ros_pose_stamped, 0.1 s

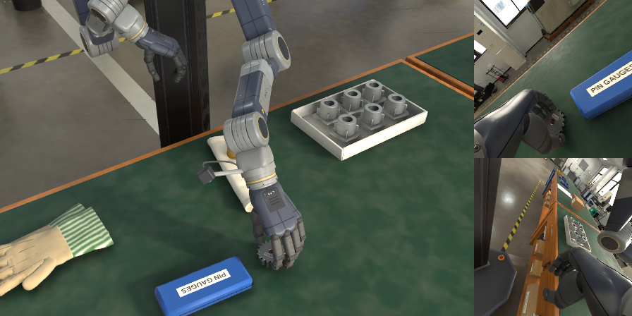R 219 76 132, 0 0 -100, -44 90 0, 32, tips 15 23 124, 21 70 125, 4 70 125, -12 71 121, -27 72 109. L 650 414 26, 0 0 -100, -74 -68 0, 49, tips 15 -16 124, 21 -80 125, 4 -81 125, -12 -74 122, -28 -75 109. Camera 1316 491 797, -76 -16 -63, -21 98 0
right_pose: {position: {x: 0.2192, y: 0.0756, z: 0.1324}, orientation: {x: 0.225, y: -0.974, z: -0.001, w: 0.001}}
right_gripper: {position: 0.0319}
right_thumb: {thumb_x: 0.0148, thumb_y: 0.0233, thumb_z: 0.1244}
right_index: {index_x: 0.0207, index_y: 0.0701, index_z: 0.1253}
right_middle: {middle_x: 0.0039, middle_y: 0.0703, middle_z: 0.1251}
right_ring: {ring_x: -0.0125, ring_y: 0.0709, ring_z: 0.1213}
right_little: {little_x: -0.0274, little_y: 0.0725, little_z: 0.1088}
left_pose: {position: {x: 0.6500, y: 0.4145, z: 0.0258}, orientation: {x: 0.915, y: -0.403, z: -0.001, w: 0.001}}
left_gripper: {position: 0.0490}
left_thumb: {thumb_x: 0.0153, thumb_y: -0.0162, thumb_z: 0.1242}
left_index: {index_x: 0.0213, index_y: -0.0796, index_z: 0.1253}
left_middle: {middle_x: 0.0038, middle_y: -0.0810, middle_z: 0.1253}
left_ring: {ring_x: -0.0124, ring_y: -0.0742, ring_z: 0.1217}
left_little: {little_x: -0.0276, little_y: -0.0754, little_z: 0.1090}

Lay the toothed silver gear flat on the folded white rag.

right_pose: {position: {x: 0.2187, y: 0.0753, z: 0.1326}, orientation: {x: 0.225, y: -0.974, z: -0.002, w: 0.000}}
right_gripper: {position: 0.0321}
right_thumb: {thumb_x: 0.0147, thumb_y: 0.0226, thumb_z: 0.1242}
right_index: {index_x: 0.0211, index_y: 0.0705, index_z: 0.1248}
right_middle: {middle_x: 0.0039, middle_y: 0.0702, middle_z: 0.1251}
right_ring: {ring_x: -0.0125, ring_y: 0.0712, ring_z: 0.1213}
right_little: {little_x: -0.0273, little_y: 0.0725, little_z: 0.1088}
left_pose: {position: {x: 0.6501, y: 0.4140, z: 0.0558}, orientation: {x: 0.915, y: -0.403, z: 0.000, w: 0.001}}
left_gripper: {position: 0.0346}
left_thumb: {thumb_x: 0.0170, thumb_y: -0.0429, thumb_z: 0.1178}
left_index: {index_x: 0.0204, index_y: -0.0621, index_z: 0.1224}
left_middle: {middle_x: 0.0038, middle_y: -0.0690, middle_z: 0.1234}
left_ring: {ring_x: -0.0124, ring_y: -0.0716, ring_z: 0.1211}
left_little: {little_x: -0.0275, little_y: -0.0749, little_z: 0.1090}
